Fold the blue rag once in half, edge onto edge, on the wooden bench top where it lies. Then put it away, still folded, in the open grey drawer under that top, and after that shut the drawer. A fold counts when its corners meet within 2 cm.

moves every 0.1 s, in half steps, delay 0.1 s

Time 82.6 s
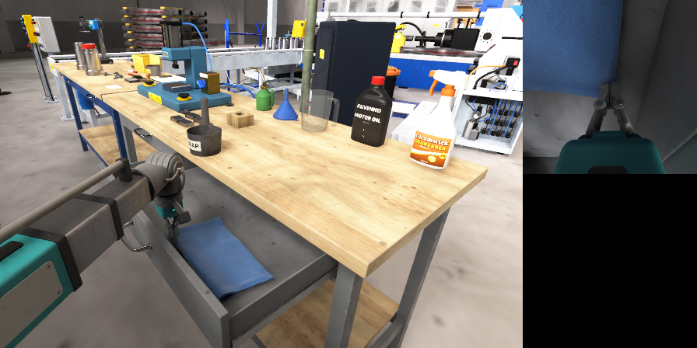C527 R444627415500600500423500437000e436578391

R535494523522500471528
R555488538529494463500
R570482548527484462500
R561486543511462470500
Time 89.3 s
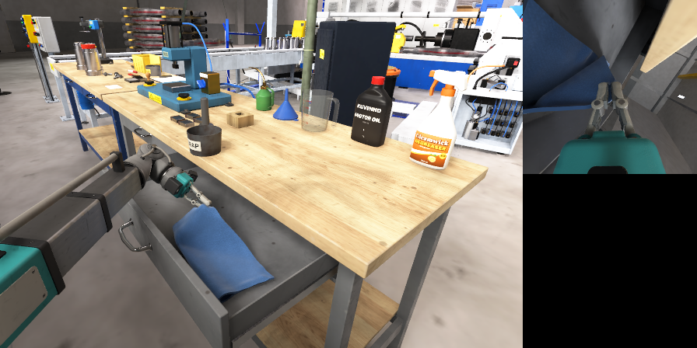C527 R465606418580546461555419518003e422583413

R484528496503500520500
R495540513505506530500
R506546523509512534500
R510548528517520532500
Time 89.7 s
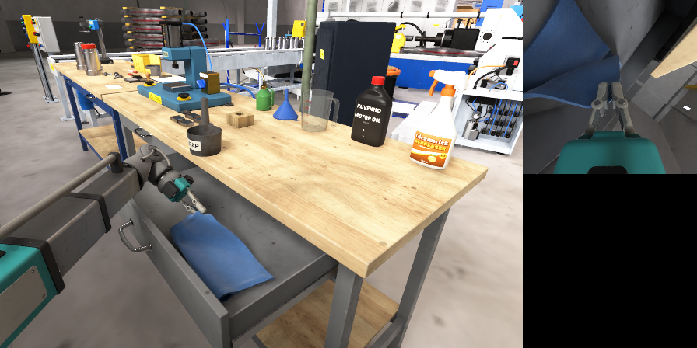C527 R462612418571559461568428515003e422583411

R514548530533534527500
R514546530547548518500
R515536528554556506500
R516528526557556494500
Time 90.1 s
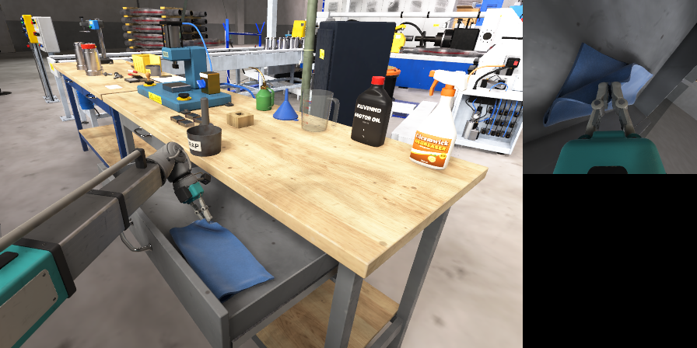C527 R465622424549579463577441476003e434583418

R518520525558554488500
R517514523557550487500
R511506513538532493500
R505500503
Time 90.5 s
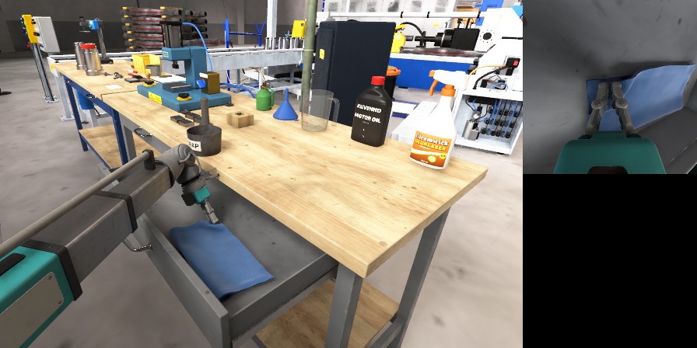C527 R469626429545587480554455429003e439583416

hold
hold
R498500504
R494500506500500500514
R494500506500500500511
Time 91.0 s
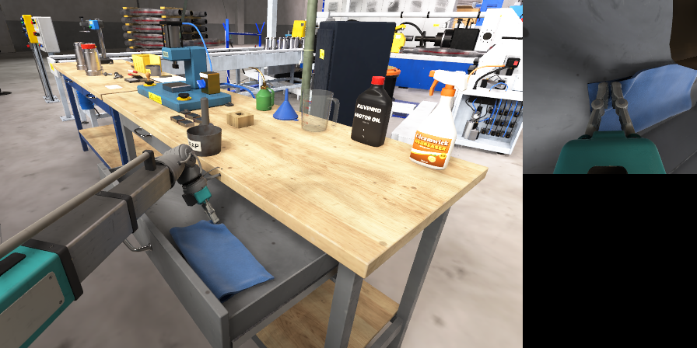C527 R469626430545587481553457427003e440583415

R497500505500500500510
R498500504
R495500504500500500503
R491498509
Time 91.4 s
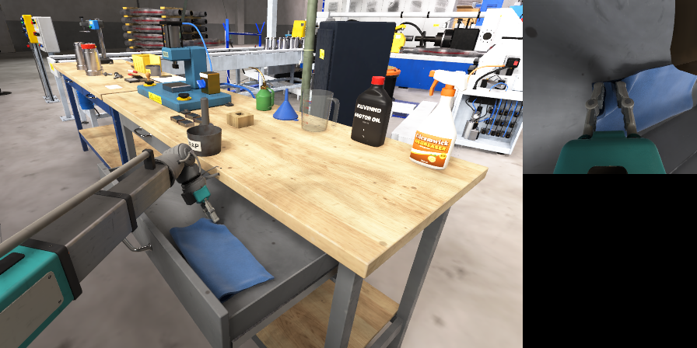C527 R468626431545587481553457427016e439583416

R487498516
R482496522497502496500
R477492526493502492500
R475486525487502486500
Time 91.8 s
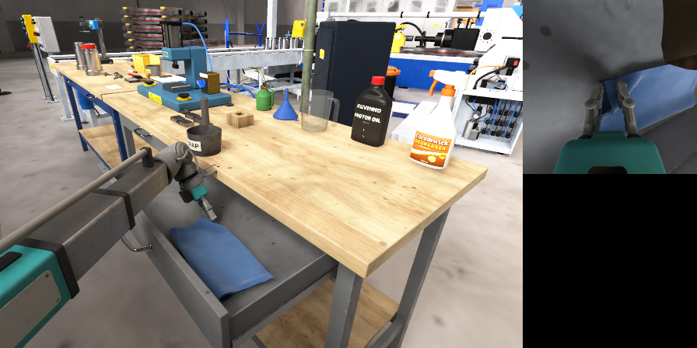C527 R466625434546587480552456427018e437583419

R479480523485502481505
R486484513
R495494504497500496500
R501498498498500499497
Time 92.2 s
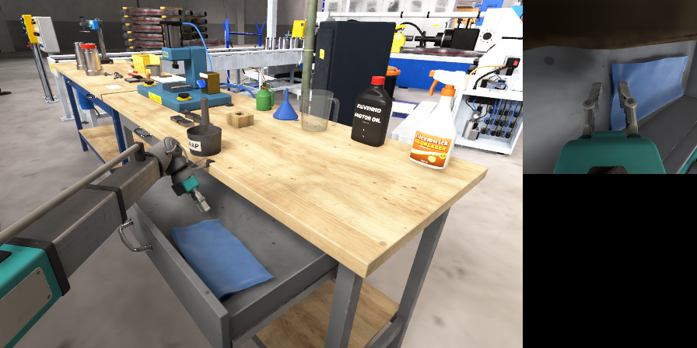C527 R461622439554580473546445431023e430583427

hold
hold
R500500500
hold
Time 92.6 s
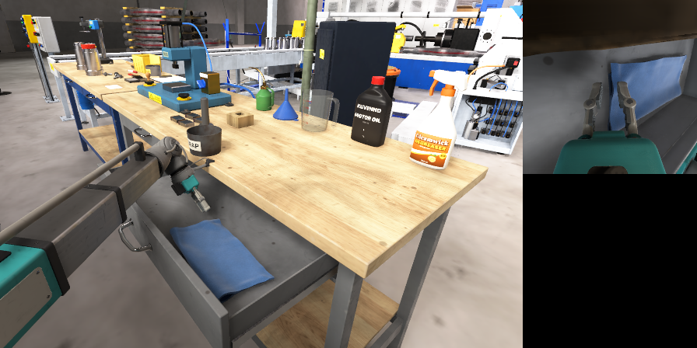C527 R461622438554579472546444431020e429583428

hold
R500496500
R500488500e501488498
R500474500e501474498
R500460500e498462499
R500448500e496456500
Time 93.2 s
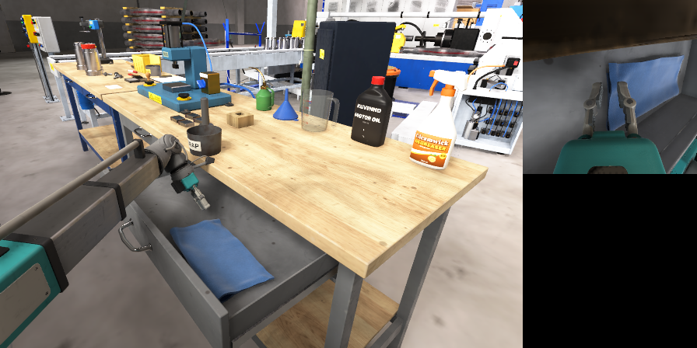C527 R461619439554579472546444431020e429581428

R500442500e495454502
R500444500e496456500
R500444500e498456499
R500446500503500504500e498456499
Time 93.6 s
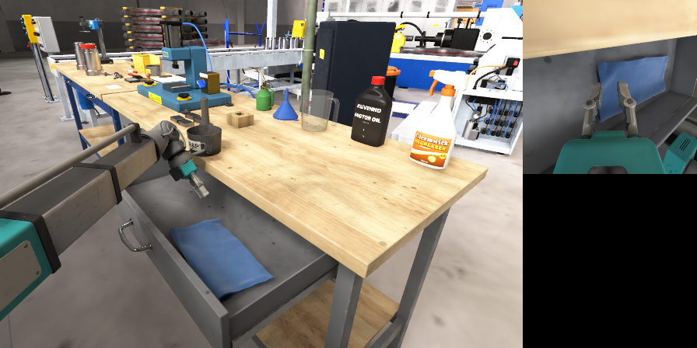C527 R461609439555578472545443431020e429570428

R500450500e499456497
R500446500e498456499
R500446500e498456499
R500446500e498456499
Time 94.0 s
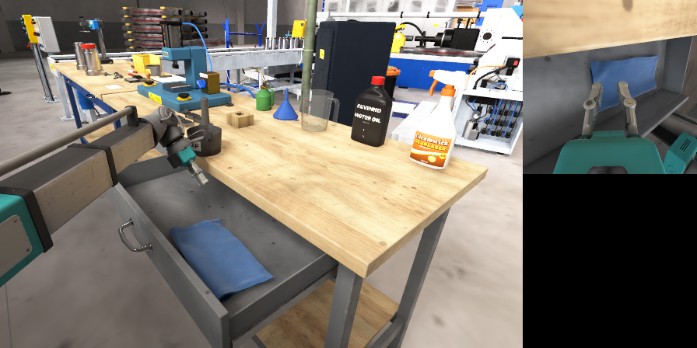C527 R461599439555578472545443431020e429561428

R501452498e501456498
R500460500e505456496
R500474500e504472497
hold
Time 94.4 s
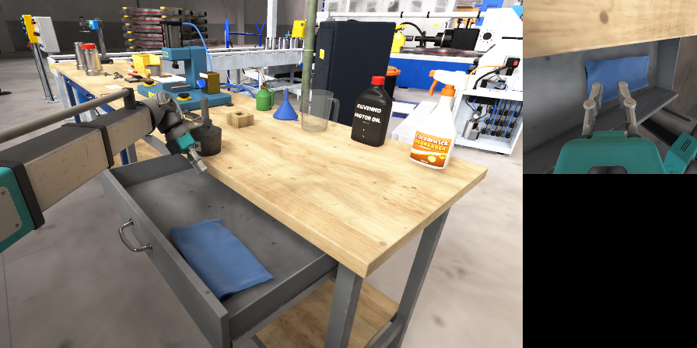C527 R461589438555579472546444431020e429551428

hold
R513516493515496510508
R524528488531494519500
R527526483536494521500
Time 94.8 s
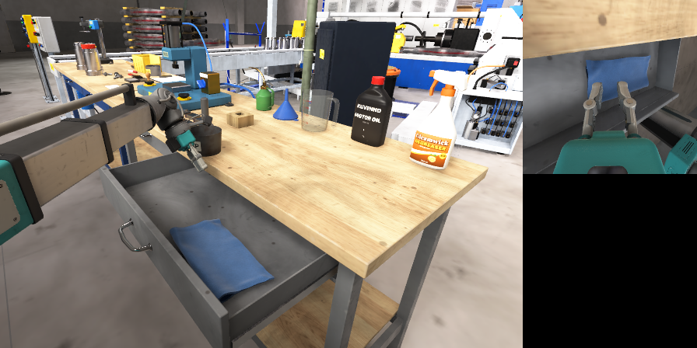C527 R462590438552582476549449429020e431549425

R522522489534492522500
R521516491534492522500
R521510491533494520500
R517506489533494520500
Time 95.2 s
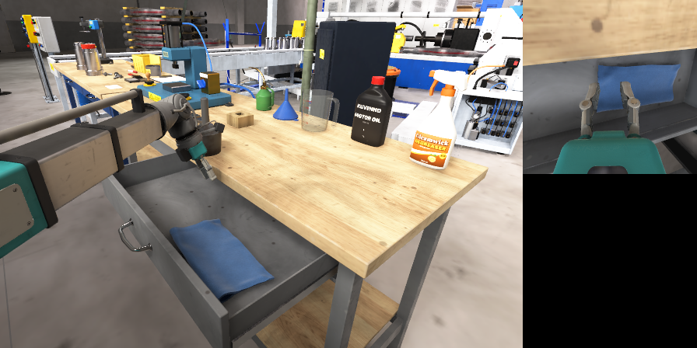C527 R467594436539592501558477422028e441549411

R516504491531494519500
R510500494519496512500
R504500497
hold
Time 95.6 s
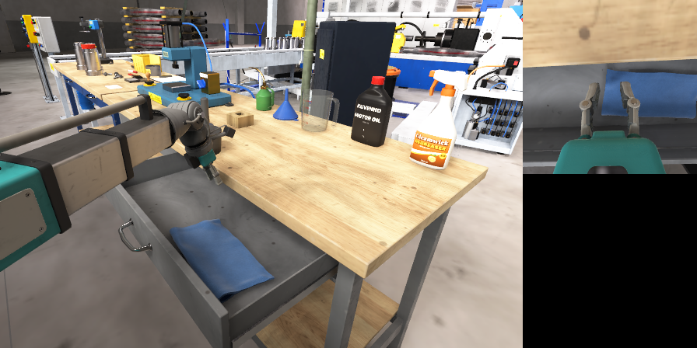C527 R471595434527594521563500422028e449549400

hold
hold
R500508500e501508498
R500522500e501522498
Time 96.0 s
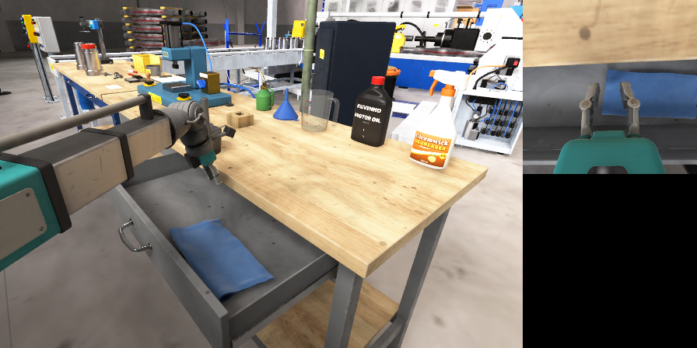C527 R471595434526594522563500422028e449549400

R500536500e501536498
R500548500e502542501
R500558500e505546503
R500558500e504544502
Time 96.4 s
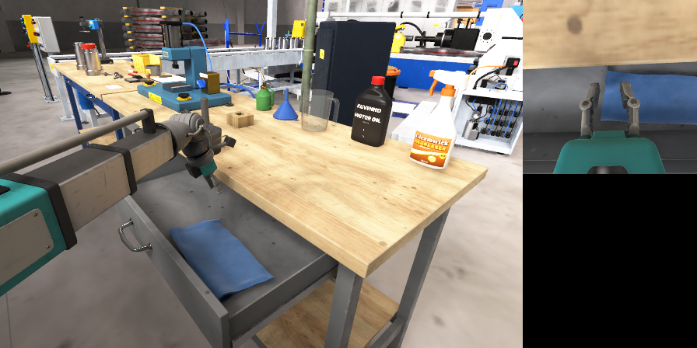C527 R471603434526594521563500422028e449556400

R500556500e502544501
R500556500e501544498
R500554500e501544498
R500554500e501544498
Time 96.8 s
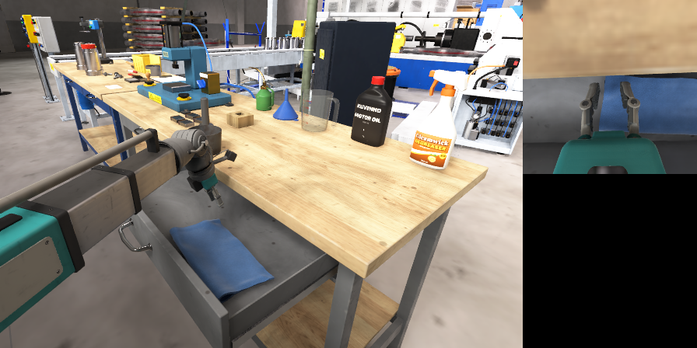C527 R471613434525595521563500422028e449566400

R500554500e501544498
R500548500e499544497
R500538500e497540496
R500520500e497522496
